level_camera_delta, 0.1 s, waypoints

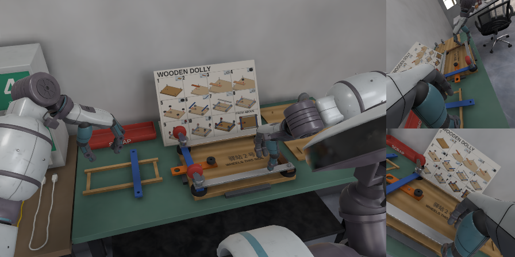R 221 667 781, -1 100 0, -25 0 97, 47, tips 21 24 153, 30 92 155, 6 92 154. L -272 559 701, 0 100 0, -83 0 -56, 50, tips 21 -23 153, 30 -93 155, 6 -93 154. Base. Camera 771, -1 57 82, 100 3 0

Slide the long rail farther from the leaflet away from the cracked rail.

R500506500500500499499t500500500i500499500 L500500500501499500499t500500500i500500500 B501500500
